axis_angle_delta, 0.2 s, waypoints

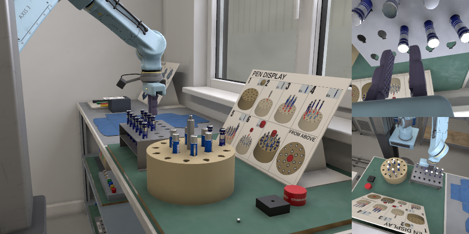R 365 -461 163, 0 0 -100, 100 0 0, 23. Camera -627 -163 350, 92 -35 -20, -36 -93 0

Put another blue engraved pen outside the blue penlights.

position: 0.0 0.0 -1.0
